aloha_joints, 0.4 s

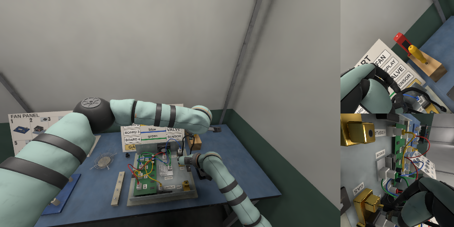R joints 21 16 -22 102 61 -65 -67, 504 -49 87, 74 10 -66, -13 99 1, 1, tips 12 29 104, 13 47 105, 5 37 53. L joints 103 20 -85 86 93 -99 130, 508 -75 248, 0 -1 -100, -99 -15 0, 0, tips 15 -32 91, 16 -46 92, 5 -37 53. Torso joints 296. Base. Camera 122 2 643, 82 3 -57, 3 -100 0
[1.794, 0.356, -1.490, 1.494, 1.624, -1.731, 2.268, 0.00, 0.015, -0.032, 0.091, 0.016, -0.046, 0.092, 0.005, -0.037, 0.053, 0.369, 0.271, -0.389, 1.783, 1.058, -1.132, -1.174, 0.01, 0.012, 0.029, 0.104, 0.013, 0.047, 0.105, 0.005, 0.037, 0.053, 0.296, 0.000, 0.000, 0.000]

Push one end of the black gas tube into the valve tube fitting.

[1.794, 0.356, -1.490, 1.492, 1.623, -1.730, 2.267, 0.00, 0.015, -0.039, 0.087, 0.017, -0.039, 0.088, 0.005, -0.038, 0.053, 0.369, 0.272, -0.389, 1.778, 1.058, -1.128, -1.179, 0.00, 0.016, 0.053, 0.092, 0.019, 0.024, 0.093, 0.005, 0.037, 0.053, 0.296, 0.000, 0.000, 0.000]
